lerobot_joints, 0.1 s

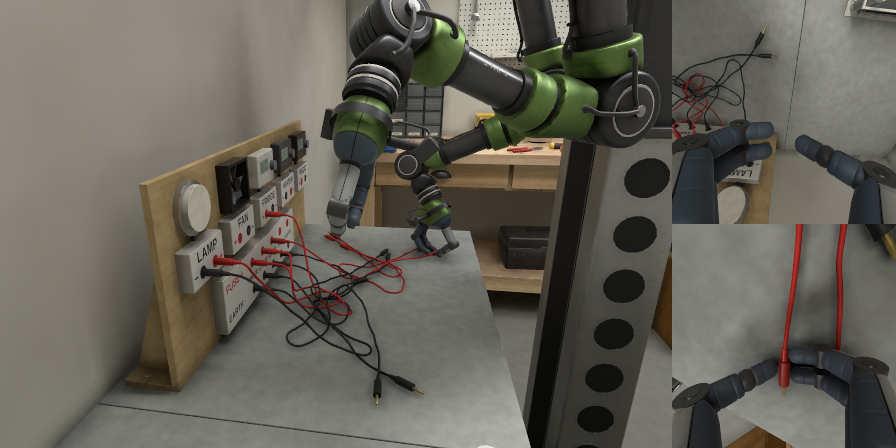R joints 9 -26 91 18 -103 30, 177 -206 799, -6 -3 -100, 76 -65 -3, 11, tips 0 -15 128, 12 13 130, -12 13 131. L joints 28 -24 137 -29 -83 -117, 314 390 1075, 22 0 -97, 0 100 0, 20, tips 0 19 129, 12 -18 130, -12 -18 130. Torso joints 809. Base. Camera 225 874 1252, 18 -93 -33, -98 -18 -2
{"right_j1.pos": 9.1, "right_j2.pos": -25.8, "right_j3.pos": 91.1, "right_j4.pos": 18.4, "right_j5.pos": -102.9, "right_j6.pos": 30.3, "right_grip.pos": 8, "right_thumb_x.pos": 0.0, "right_thumb_y.pos": -14.9, "right_thumb_z.pos": 128.1, "right_index_x.pos": 11.5, "right_index_y.pos": 13.1, "right_index_z.pos": 129.7, "right_middle_x.pos": -11.5, "right_middle_y.pos": 12.7, "right_middle_z.pos": 130.7, "left_j1.pos": 27.8, "left_j2.pos": -24.4, "left_j3.pos": 137.4, "left_j4.pos": -29.5, "left_j5.pos": -83.1, "left_j6.pos": -117.2, "left_grip.pos": 16, "left_thumb_x.pos": 0.0, "left_thumb_y.pos": 19.4, "left_thumb_z.pos": 129.2, "left_index_x.pos": 11.5, "left_index_y.pos": -18.0, "left_index_z.pos": 130.5, "left_middle_x.pos": -11.5, "left_middle_y.pos": -18.3, "left_middle_z.pos": 130.5, "t1.pos": 809.0, "forward.pos": 0.0, "left.pos": 0.0, "turn_left.pos": 0.0}

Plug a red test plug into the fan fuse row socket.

{"right_j1.pos": 8.9, "right_j2.pos": -25.5, "right_j3.pos": 90.3, "right_j4.pos": 18.3, "right_j5.pos": -102.3, "right_j6.pos": 30.5, "right_grip.pos": 3, "right_thumb_x.pos": 0.0, "right_thumb_y.pos": -11.9, "right_thumb_z.pos": 129.1, "right_index_x.pos": 11.5, "right_index_y.pos": 10.0, "right_index_z.pos": 130.8, "right_middle_x.pos": -11.5, "right_middle_y.pos": 7.7, "right_middle_z.pos": 130.7, "left_j1.pos": 27.7, "left_j2.pos": -24.3, "left_j3.pos": 137.5, "left_j4.pos": -29.6, "left_j5.pos": -83.2, "left_j6.pos": -117.2, "left_grip.pos": 16, "left_thumb_x.pos": 0.0, "left_thumb_y.pos": 19.4, "left_thumb_z.pos": 129.2, "left_index_x.pos": 11.5, "left_index_y.pos": -18.5, "left_index_z.pos": 130.2, "left_middle_x.pos": -11.5, "left_middle_y.pos": -18.9, "left_middle_z.pos": 130.3, "t1.pos": 808.6, "forward.pos": 0.0, "left.pos": 0.0, "turn_left.pos": 0.0}
